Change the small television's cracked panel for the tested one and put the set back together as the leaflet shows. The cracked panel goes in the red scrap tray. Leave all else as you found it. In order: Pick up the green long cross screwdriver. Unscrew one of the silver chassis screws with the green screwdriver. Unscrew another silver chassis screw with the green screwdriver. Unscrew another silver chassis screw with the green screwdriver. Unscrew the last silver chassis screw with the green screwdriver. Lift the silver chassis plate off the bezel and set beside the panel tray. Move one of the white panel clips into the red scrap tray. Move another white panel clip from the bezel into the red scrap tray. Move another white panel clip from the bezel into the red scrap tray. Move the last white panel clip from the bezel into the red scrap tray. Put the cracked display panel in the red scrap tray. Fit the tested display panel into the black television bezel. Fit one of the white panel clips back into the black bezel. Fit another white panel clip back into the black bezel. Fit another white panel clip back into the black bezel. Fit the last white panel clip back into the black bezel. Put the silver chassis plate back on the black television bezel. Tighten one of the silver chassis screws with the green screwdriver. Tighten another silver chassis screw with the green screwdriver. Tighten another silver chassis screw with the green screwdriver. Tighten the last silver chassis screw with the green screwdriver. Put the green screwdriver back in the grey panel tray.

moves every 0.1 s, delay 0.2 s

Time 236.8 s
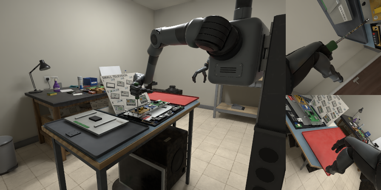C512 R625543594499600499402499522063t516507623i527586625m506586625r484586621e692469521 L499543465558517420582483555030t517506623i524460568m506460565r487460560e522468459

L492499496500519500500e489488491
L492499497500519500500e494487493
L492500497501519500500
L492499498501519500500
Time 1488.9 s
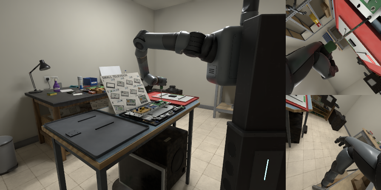C512 R744543535499600501481499598096t517474616i531621614m506622615r480622611e737458432 L536544587500512599400491501000t523465594i525456567m506462566r487460561e499469483

L508501498501520500500
L507501498501519500500
L506501497501517500500
L506502498501514500500
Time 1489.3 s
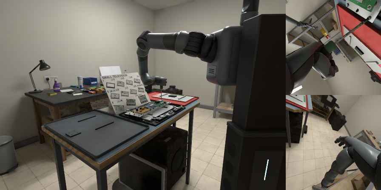C512 R744543535499600501481499598096t517474616i531621614m506622615r480622611e737458432 L541544586528513595405491530000t523465594i525456567m506462566r487460561e504469490

L504502499500508499500
hold
hold
hold
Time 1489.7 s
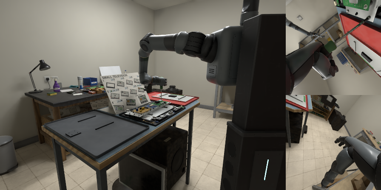C512 R744543535499600501481499598096t517474616i531621614m506622615r480622611e737458432 L545544585546513588412491548000t523465594i525456567m506462566r487461561e508471494

L500500501501499500500
L500497502501498501500
L500495502501498500500
L499493502500497500500
L496494501500491500500
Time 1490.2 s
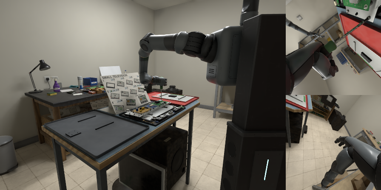C512 R744543535499600501481499598096t517474616i531621614m506622615r480622611e737458432 L545544585545514588412490547000t523464594i525456567m506462566r487461561e507470494

L494496502500485500500
L493498502500482500500
L492499502500482500500
L492500501500482500500
